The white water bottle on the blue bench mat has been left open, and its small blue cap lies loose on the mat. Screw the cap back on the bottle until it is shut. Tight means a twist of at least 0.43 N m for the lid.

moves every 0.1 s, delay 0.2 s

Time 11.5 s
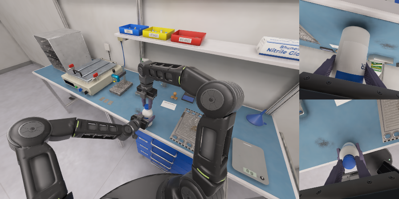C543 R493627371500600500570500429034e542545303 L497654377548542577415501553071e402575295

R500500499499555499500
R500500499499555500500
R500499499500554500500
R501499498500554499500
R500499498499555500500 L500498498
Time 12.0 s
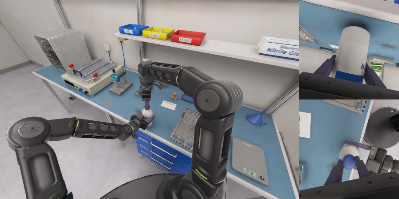C543 R493627372500600500473500404034e539544301 L497654377548542577415500553071e402575295

R500500499499555500500
R500500499500554500500
R500499498500554500500
R500499498500555500500
R500500499500555500500
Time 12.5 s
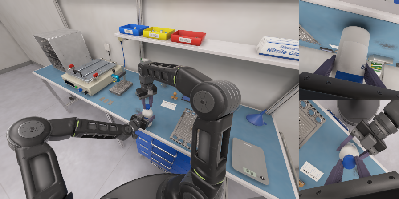C543 R493627371500600500403500475034e536543300 L497654377548542577415500553071e402575295

R500500499500554500500
R500500499501554500500
R500500499501555500500
R500500499501554500500
R500499499501551500500
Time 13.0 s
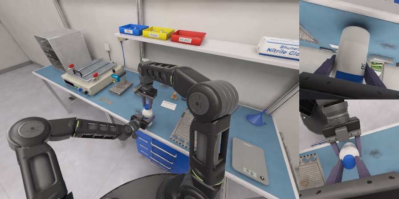C543 R493628371500600500438501579034e533542299 L497654377548542577415500553071e402575295

R501499499501547500500
R501500499501542500500e491499496
R500500499501538500500
R500500499501534500500
R500500499501530500500
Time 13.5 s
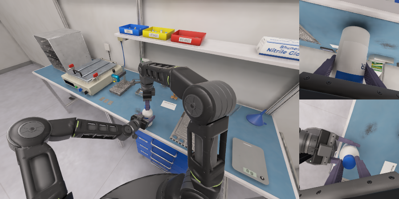C543 R493628371500600500511500599034e529541296 L497654377549542576416500554071e401576295

R501499500501528500500
R501499500500526500500
R500500500500523500500
R500500499501520500500
R500500499501515500500
